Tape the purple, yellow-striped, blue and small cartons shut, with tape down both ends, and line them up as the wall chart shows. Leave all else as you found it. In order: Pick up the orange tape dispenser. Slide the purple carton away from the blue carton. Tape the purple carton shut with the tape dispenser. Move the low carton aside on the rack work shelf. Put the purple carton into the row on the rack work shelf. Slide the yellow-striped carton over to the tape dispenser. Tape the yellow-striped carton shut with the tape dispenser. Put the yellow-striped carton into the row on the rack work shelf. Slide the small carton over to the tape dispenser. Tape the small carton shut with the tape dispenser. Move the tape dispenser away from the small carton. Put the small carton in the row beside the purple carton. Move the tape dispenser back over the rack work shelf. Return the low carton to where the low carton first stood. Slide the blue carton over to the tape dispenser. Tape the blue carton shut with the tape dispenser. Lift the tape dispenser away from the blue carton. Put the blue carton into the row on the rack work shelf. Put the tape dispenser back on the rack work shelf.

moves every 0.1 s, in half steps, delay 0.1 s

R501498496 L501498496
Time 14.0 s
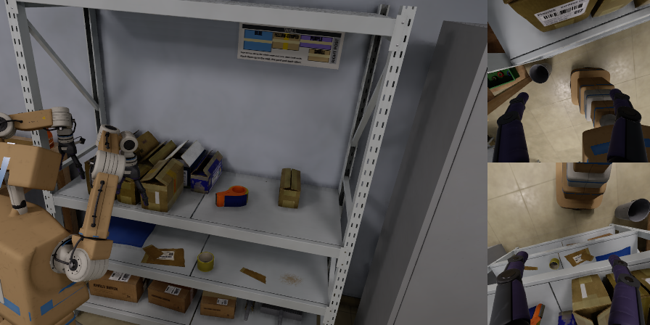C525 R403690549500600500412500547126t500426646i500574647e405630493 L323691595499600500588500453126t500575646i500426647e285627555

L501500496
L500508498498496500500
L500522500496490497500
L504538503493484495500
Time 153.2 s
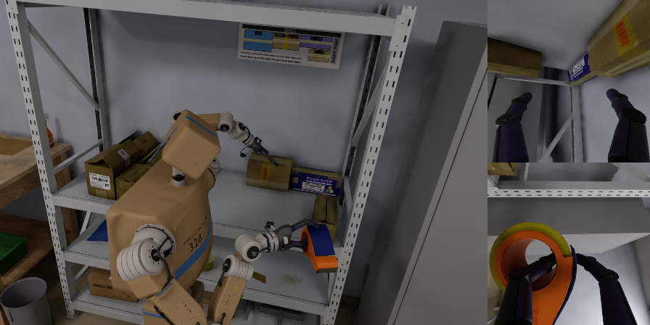C525 R570668482591495541497400494020t500478645i500514646e492717415 L547680643576562520474501597121t500570646i500432647e439637621

B498492531
B497490539
B497487549
B497485557
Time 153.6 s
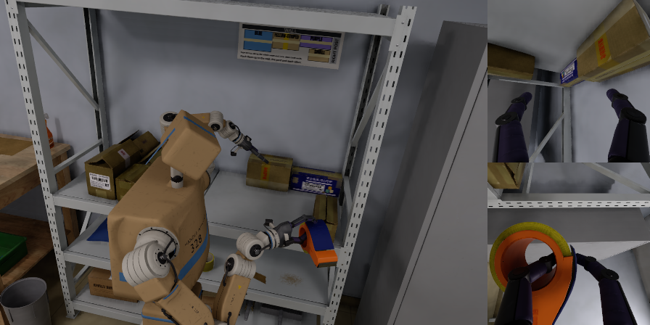C525 R570668489587495548498400493020t500478645i500514646e498717416 L532680647574562526466501594121t500570646i500432647e427637616

B497484562
B496482570
B496481574
B496480577
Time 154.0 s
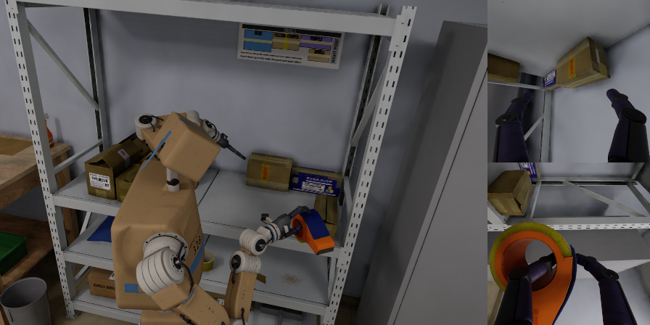C525 R566668504577495564499400493020t500478645i500514646e509717419 L500680653568562540449501586121t500570646i500432647e402637602

B496479582
B496479582
B496479584
B496479581
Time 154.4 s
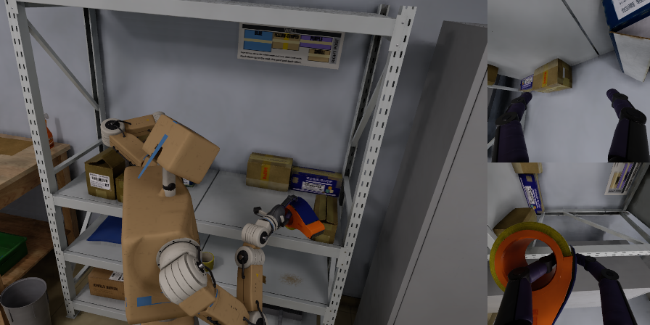C525 R557668522560495580500400493020t500478645i500514646e522717425 L458680650556562555430501571122t500570646i500432647e375637578

B496479580
B496480577
B496481573
B496482569
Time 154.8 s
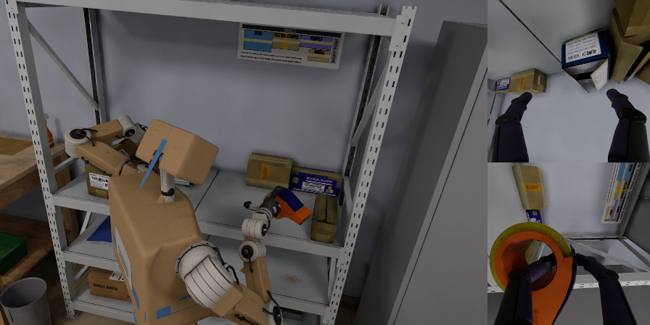C525 R545668537539495592502400493020t500478645i500514646e533717435 L418680638542562566415501553122t500570646i500432647e354637549

B496484563
B497486557
B497487550
B498489542
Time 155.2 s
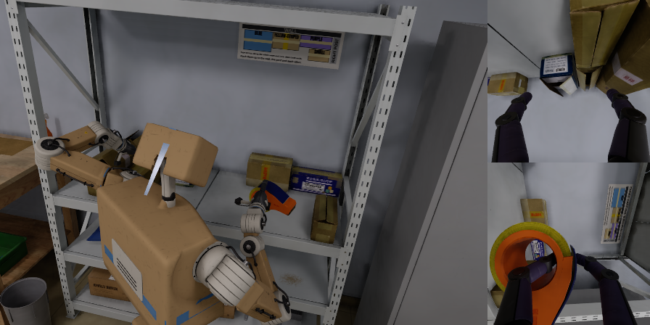C525 R532668547521495598503400494020t500478645i500514646e540717444 L388680622529562573407501536122t500570646i500432647e343637522

B498491533
B499494524
B499497514
hold
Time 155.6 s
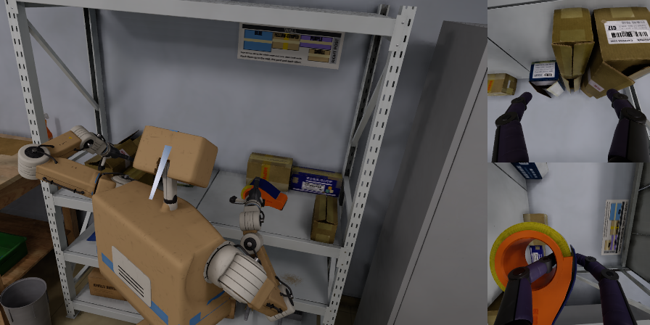C525 R525668551511495599504400494020t500478645i500514646e544717450 L374680611521562576403501526122t500570646i500432647e339637507

hold
hold
hold
hold
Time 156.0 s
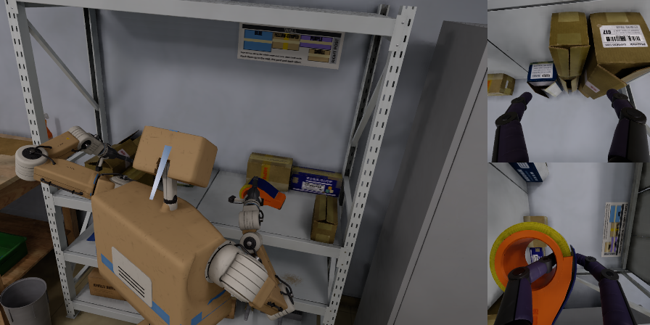C525 R524668551509495599504400494020t500478645i500514646e544717450 L373680610520562576403501525122t500570646i500432647e339637505

L501500496
L503518496494500501500
L505534497489502505500
L506538497489502505500
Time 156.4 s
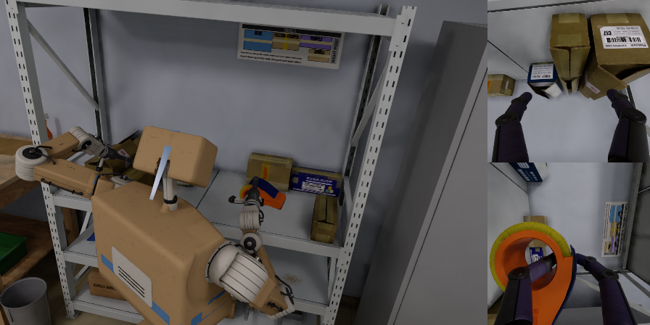C525 R524668551510495599504400494020t500478645i500514646e544717450 L373682610520563575403501525122t500570646i500432647e339637506

L506532497489500505500
L503522494492500503500
L503512496496500501500
hold
